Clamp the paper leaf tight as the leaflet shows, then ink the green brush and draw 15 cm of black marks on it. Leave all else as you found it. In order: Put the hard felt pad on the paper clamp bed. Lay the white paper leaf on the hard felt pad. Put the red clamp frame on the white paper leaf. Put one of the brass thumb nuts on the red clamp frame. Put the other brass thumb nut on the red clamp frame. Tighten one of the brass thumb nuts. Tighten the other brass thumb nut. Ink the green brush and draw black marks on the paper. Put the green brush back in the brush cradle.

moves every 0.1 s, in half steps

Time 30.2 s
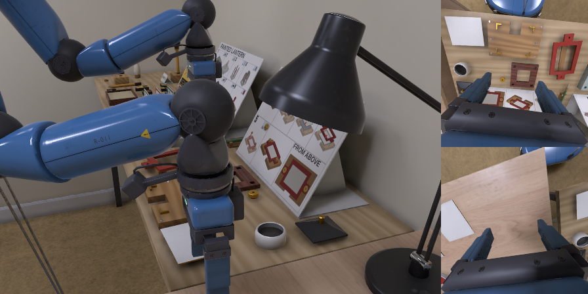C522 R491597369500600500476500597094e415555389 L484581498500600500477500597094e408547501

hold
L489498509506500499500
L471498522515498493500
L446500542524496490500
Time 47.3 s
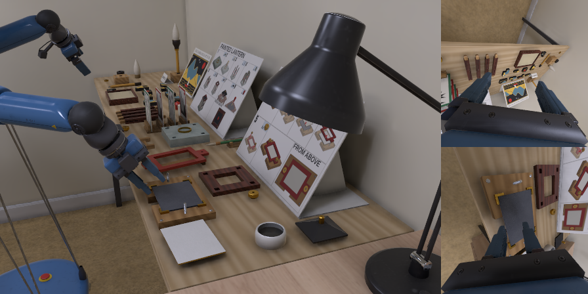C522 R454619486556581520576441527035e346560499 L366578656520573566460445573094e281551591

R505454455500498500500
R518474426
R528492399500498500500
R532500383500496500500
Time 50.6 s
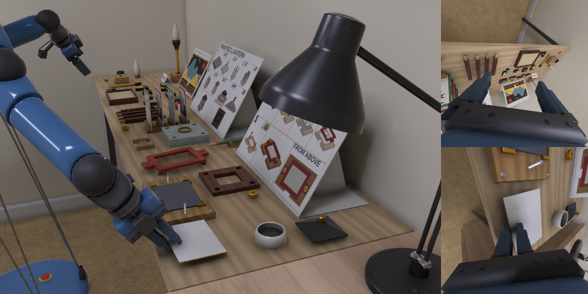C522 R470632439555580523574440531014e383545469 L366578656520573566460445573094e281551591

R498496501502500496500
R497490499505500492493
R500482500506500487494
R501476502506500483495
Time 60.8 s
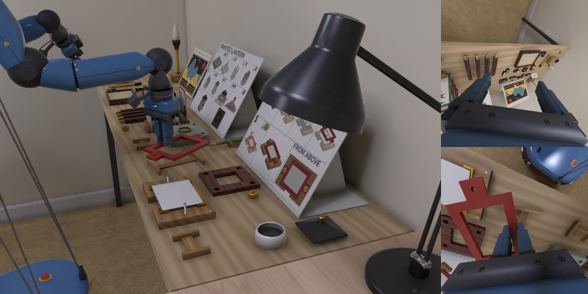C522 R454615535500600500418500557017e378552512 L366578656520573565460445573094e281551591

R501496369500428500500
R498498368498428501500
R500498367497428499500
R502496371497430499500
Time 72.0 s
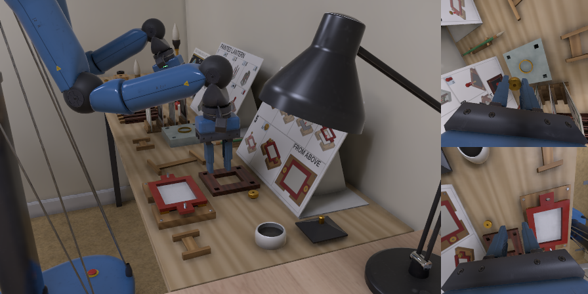C522 R494611485500600501404501471032e416565498 L462599605534594498409534523026e367571610

R556512527500496500500
R574516535500496500500 L500500500
R575520536500496500500
R566524533500496500500
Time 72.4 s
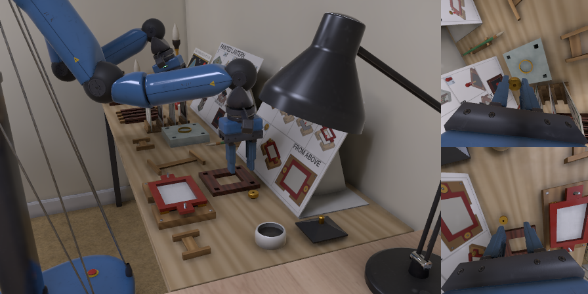C522 R508615492500600500405500468039e429559499 L462599605534594498409534523026e367571610

R543538521
R519552508499498498500
R504550502
R500536500
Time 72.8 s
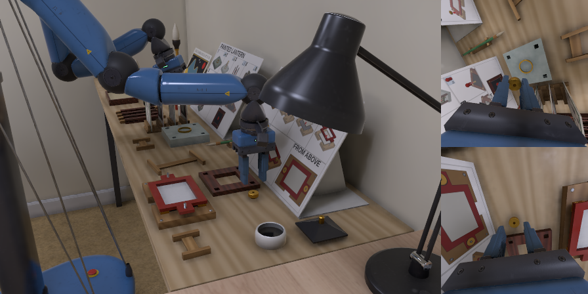C522 R514625495499600500406499467039e436554500 L462599605534594498409534523026e367571610

R498520501
hold
R500500500
hold
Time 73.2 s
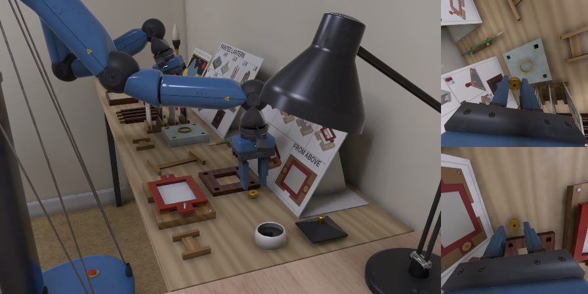C522 R514627495500600500406500467039e436554500 L462599605534594498409534523026e367571610

R500502500
R500512500
R500524500
R500528500
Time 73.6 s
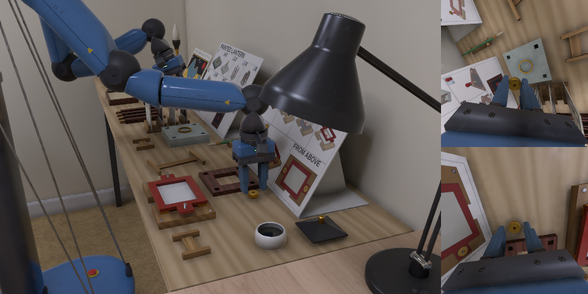C522 R514631495500600500406500467039e437553500 L462599605534594498409534523026e367571610

R500524500500502500461
R500516500
R500512500
hold
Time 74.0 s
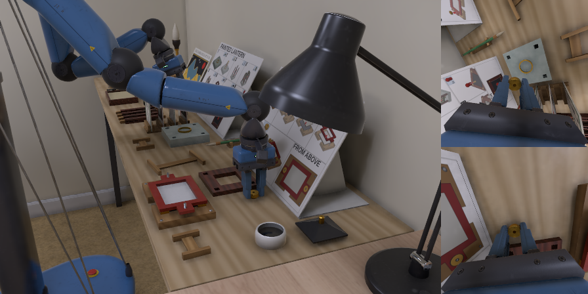C522 R514634495500600500405500468026e438552500 L462599605534594498409534523026e367571610

hold
hold
hold
hold
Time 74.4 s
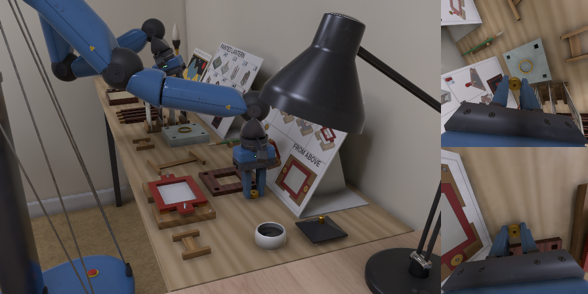C522 R514634495500600500405500468026e438552500 L462599605534594498409534523026e367571610

R499490498 L499502479499496503500
R499472498 L499506456499490505500
R499442498500498500500 L498512427497482507500
R493422497500496500500 L496514404496476509500
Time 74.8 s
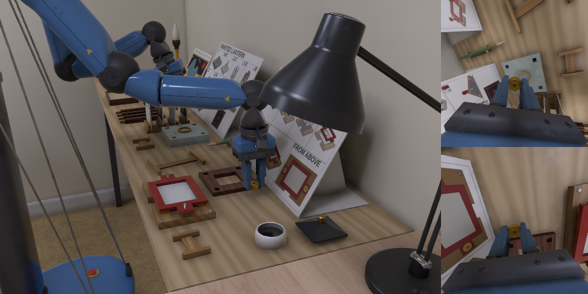C522 R514625495500600500406500467026e436554500 L461601593530595500405530513026e369571609

R473426486500488500500 L494516389496474512500
R449442470501478502500 L495516384494472513500
R422468451501466502500 L494518382494472513500
R401486436501456502500 L495518379496472512500
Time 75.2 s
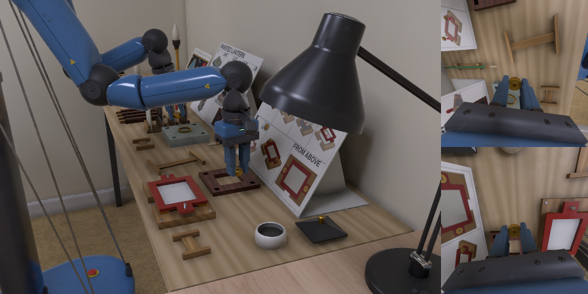C522 R501615487501600500414501448026e425561499 L460605567521598503403521492026e379570602

R389494431501450502500 L495518379496472512500
R388494430498448501500 L495516379493470511500
R399494437498454501500 L496516381493470511500
R414496449499460503500 L496516381494472513500
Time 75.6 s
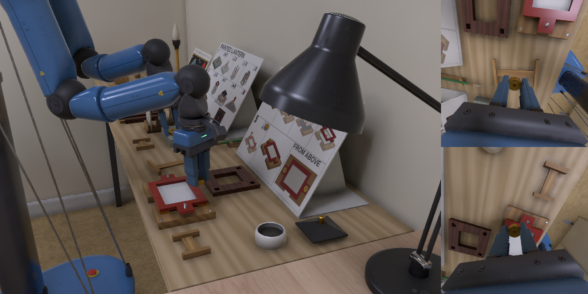C522 R479613473501600500438501422026e405568497 L459609541511599503406512469026e389565589

R443506467499474503500 L496516381494472513500
R471516483498488501500 L497518383494472513500
R489514493500494500500 L499516393495474510500
R498504497500498500500 L499512412493478509500
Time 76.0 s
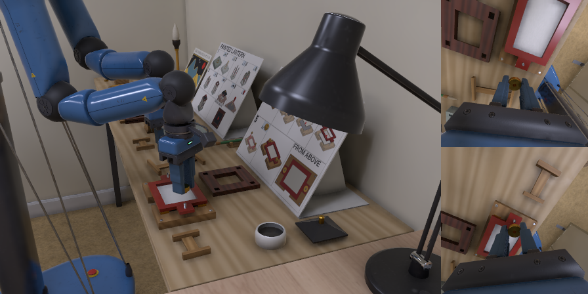C522 R473616469500600500446500416026e399570497 L458613516502600502413503451026e400555573

R500500500 L499516444494486506500
L501518474497494502500
L500512493
hold
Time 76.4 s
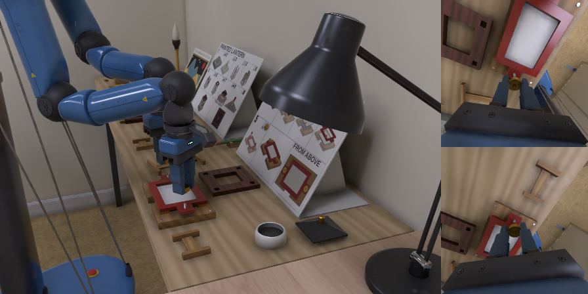C522 R473616469500600500446500416026e399570497 L458616511500600500415500447026e403550568

hold
hold
R500516500 L501518502
R500532500 L499532503
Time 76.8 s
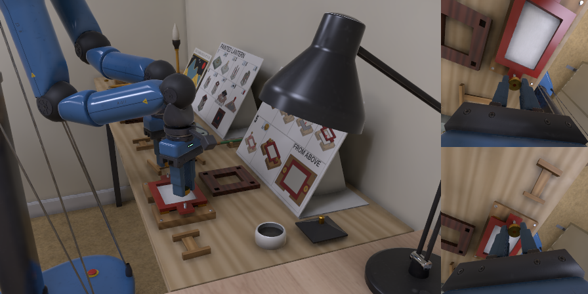C522 R473618469500600500445500416026e399570497 L458619511500600500415500447026e403550568

R500530500 L499532503
R498522501500498500500 L499524503
R498516501 L501516502
R498514501 L500514500
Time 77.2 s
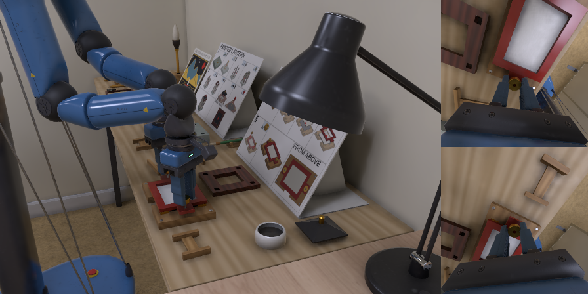C522 R473623469500600500446500416026e399570498 L458623511500600500415500447026e404550568

R500514500 L500516500
R500514500 L498522501
R500510500
R500506500
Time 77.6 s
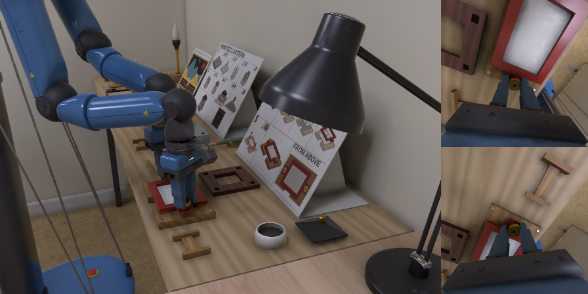C522 R473625469500600500446500416026e398570498 L458626511500600500415500447026e404549567

hold
hold
R500504500500526500500 L501504502501524502500
R500504500500554500500 L501504502501554502500
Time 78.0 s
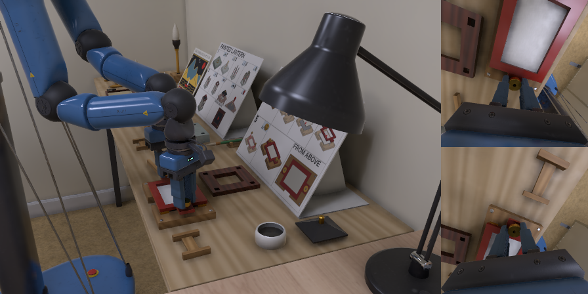C522 R473625469500600500435500424026e399570498 L458626511500600500409500458026e404549567

R500504500500584500500 L502504503500582500500
R500504500500606500500 L504504502500606500500
R500504500500616500500 L504504502502616499500
R500504500500618500500 L504504502502618499500
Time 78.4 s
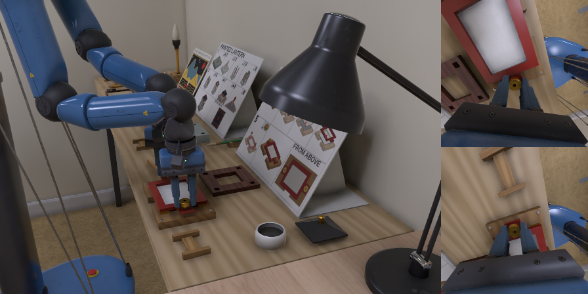C522 R473625469500600500400500492026e399570498 L458626511500600500406500535026e404549567

R500504500500620500500 L504504502500618500500
R500504500500618500500 L504504502500618500500
R500504500500618500500 L503504501500620500500
R500504500500620500500 L503504501500620500500
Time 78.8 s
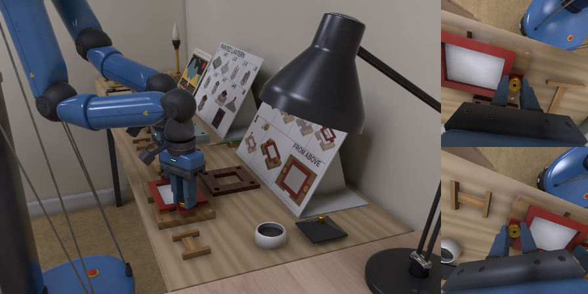C522 R473625469500600500431500573026e399570498 L458626511500600500469500595026e405548567

R500502500500618500500 L503504501499618498500
R500502500500620500500 L503504501499618498500
R500502500500620500500 L503504501500618500500
R500502500500618500500 L503504501500620500500
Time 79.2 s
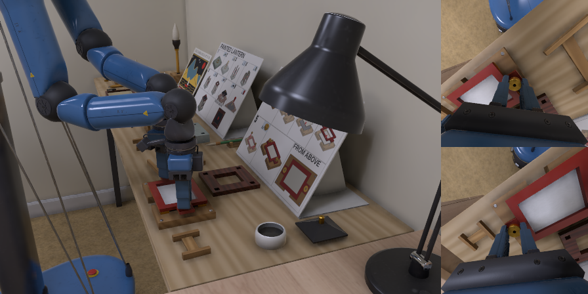C522 R473625469500600500515500599026e399570498 L458626511499600500554500584026e405548566

R500502500500618500500 L503504501499620498500
R500502500500618500500 L502504499499618498500
R500502500500616500500 L502504499499618498500
R500502500500618500500 L502504499499620498500
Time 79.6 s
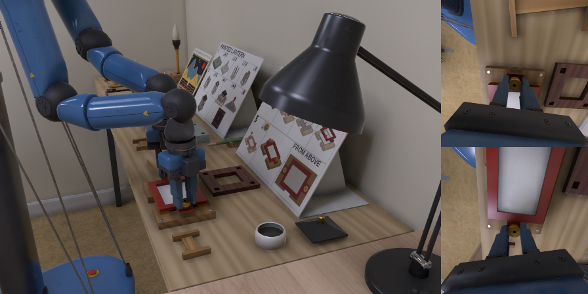C522 R473625469500600500586500551026e399570498 L458626511500600500599500510025e405548566

R500502500500618500500 L502504499500620500500
R500502500500618500500 L500504500500618500500
R500502500500616500500 L501502502499618498500
R500502500500618500500 L501502502499620498500
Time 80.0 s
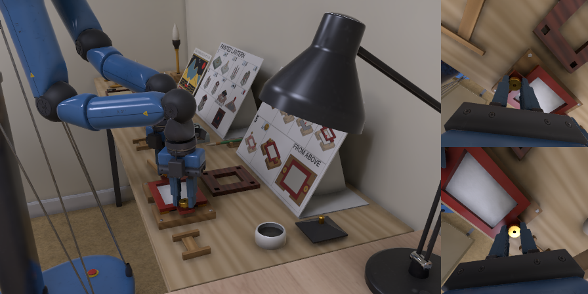C522 R473625469500600500594500465026e398570498 L458626511500600500570500429025e404549567

R500502500500618500500 L501502502499618498500
R500502500500618500500 L501502502500618500500
R500502500500618500500 L501502502500620500500
R500502500500612500510 L501502502499614498510
